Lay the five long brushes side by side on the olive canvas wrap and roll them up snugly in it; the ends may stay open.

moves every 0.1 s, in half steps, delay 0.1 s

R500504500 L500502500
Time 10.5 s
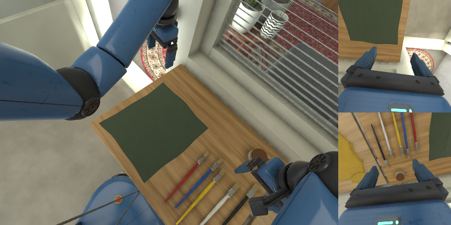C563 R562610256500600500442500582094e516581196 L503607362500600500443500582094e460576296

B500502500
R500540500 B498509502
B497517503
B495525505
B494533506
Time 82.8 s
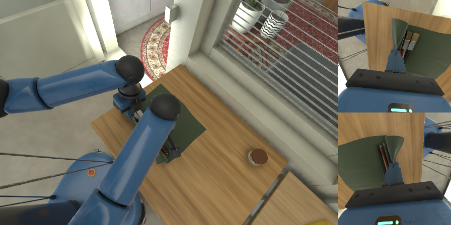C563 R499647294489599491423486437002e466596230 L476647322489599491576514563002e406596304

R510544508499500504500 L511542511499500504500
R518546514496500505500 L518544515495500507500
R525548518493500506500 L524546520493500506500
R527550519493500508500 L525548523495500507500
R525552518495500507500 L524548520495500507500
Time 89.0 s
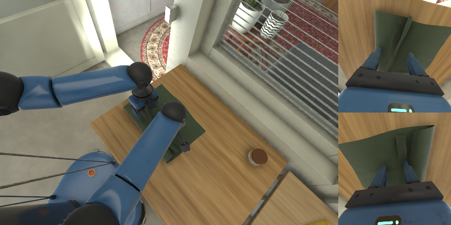C563 R516666307506600506423508437045e472594238 L491657330506600499577496564071e412595307

L488542476496500500504
L489546474496500500500
L488548476
L490548481
L492550486
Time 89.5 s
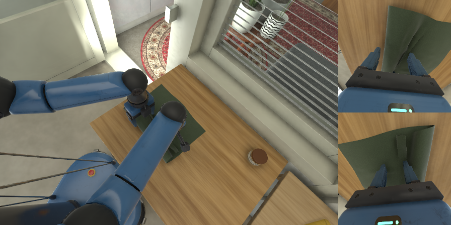C563 R516666307506600506423508437045e472594238 L488659323506600497577498564075e408596305

L497552492498500499500
L499554497
L500556500
L500556500500500500503
L498556499
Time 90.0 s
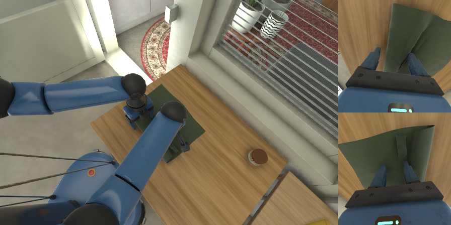C563 R516666307506600506423508437045e472594238 L487663322506600496577498564075e407596304

L498556499
L498554499
L499552497500500500497
hold
hold
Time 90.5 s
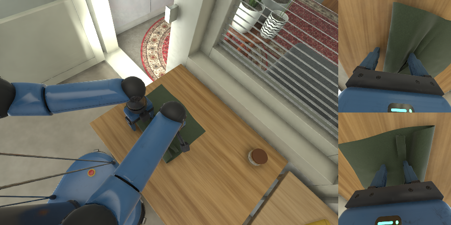C563 R516666307506600506423508437045e472594238 L487665322507600497577496564078e407596304

hold
L494550498496500505497
hold
hold
hold
hold
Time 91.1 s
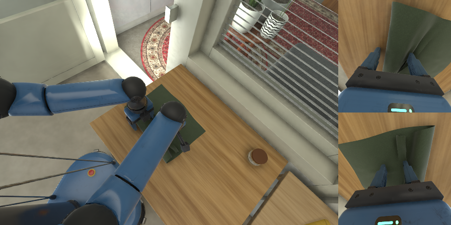C563 R516666307506600506423508437045e472594238 L488665322507600497577496564075e407596304

hold
L494546498
L496540499497500503504
L498536499
L500532500497500503508
L503534503
L504538506500500500505
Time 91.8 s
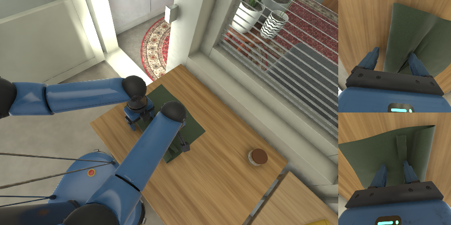C563 R516666307506600506423508437045e472594238 L487664322506600496577498564083e408596305

L505542504
L505544504
L503546503
L502550501
L500550500
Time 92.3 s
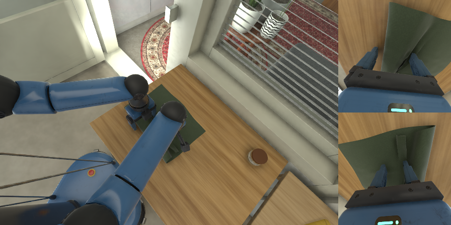C563 R516666307506600506423508437045e472594238 L488665323506600496577498564088e409596305

L500548500
hold
hold
hold
hold
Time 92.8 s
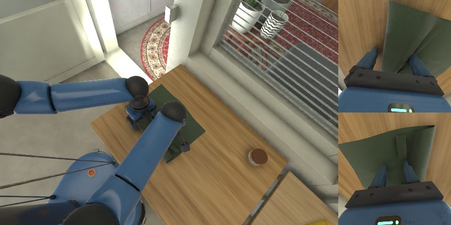C563 R516666307506600506423508437045e472594238 L489667323506600496577498564088e410595305

L498540499500500500497
L498538499
L499538497
hold
L497540497
L496538499500500500497
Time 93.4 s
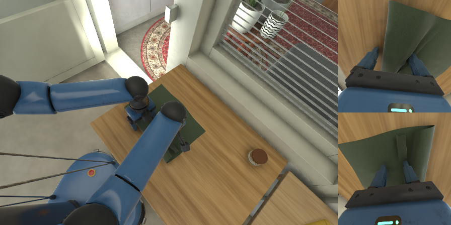C563 R516666307506600506423508437045e472594238 L488666323506600496577498564085e409595305

L496538499
L499540497500500500497
L499540497
L498540499500500500497
L496540499
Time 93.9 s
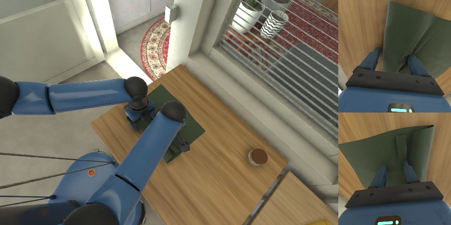C563 R516666307506600506423508437045e472594238 L488666322506600496577498564079e409596305

L498540499500500500497
hold
L500540500500500500497
hold
L498540499500500500497
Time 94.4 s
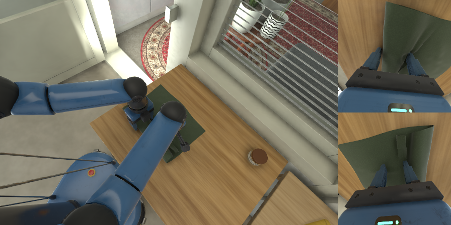C563 R516666307506600506423508437045e472594238 L487666322506600496577498564070e408596305

hold
L500538500500500500497
hold
L500540500500500500497
hold
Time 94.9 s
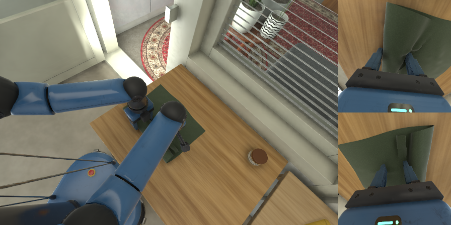C563 R516666307506600506423508437045e472594238 L487666322506600496577498564064e408596305

L500540500500500500497
hold
L500540500500500500497
hold
L499538497500500500497
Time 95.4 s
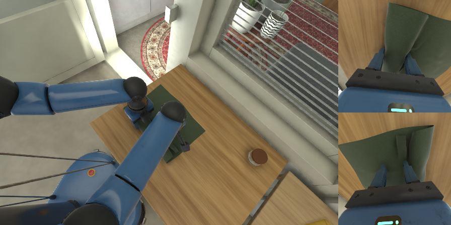C563 R516666307506600506423508437045e472594238 L487666322506600496577498564055e408596305

hold
L500540500500500500497
hold
L500540500500500500497
hold
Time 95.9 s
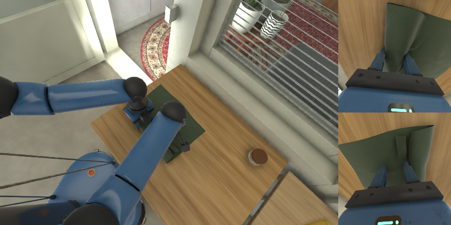C563 R516666307506600506423508437045e472594238 L487666322506600496577498564049e408596305

hold
hold
hold
hold
hold
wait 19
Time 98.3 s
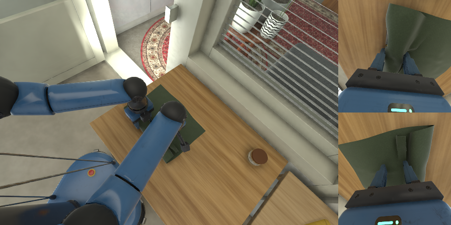C563 R516666307506600506423508437045e472594238 L487666322506600496577498564048e408596305

hold
hold
hold
hold
hold
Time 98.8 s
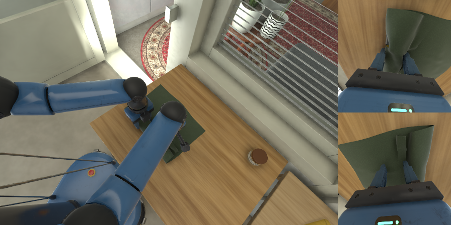C563 R516666307506600506423508437045e472594238 L487666322506600496577498564048e408596305

hold
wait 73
L498540499500500500507
L496540499500500500515
L497540497
L495540496500500500521
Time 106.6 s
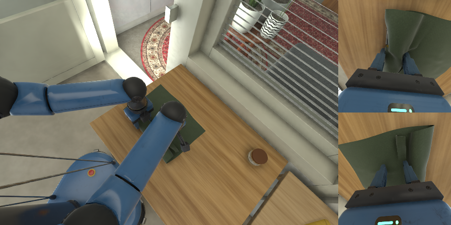C563 R516666307506600506423508437045e472594238 L487666322506600496577498564048e408596305

L495540496
L497540497
hold
hold
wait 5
L499530502498500499500
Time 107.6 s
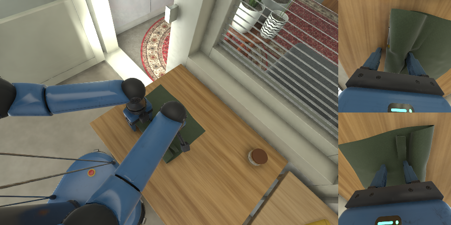C563 R516666307506600506423508437045e472594238 L486666321506600496577498564069e407596304

L499520502496500499505
L496512505494500498500
L495508507493500497500
L494512509491500496500
L492518510491500494497
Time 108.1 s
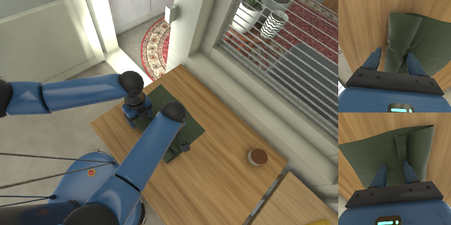C563 R516666307506600506423508437045e472594238 L486661322508599492577499564074e405596304

L489526513490500494500
L487532516487500490500
L483536521484500487500
L480538524482500485500
L479536526482500485500
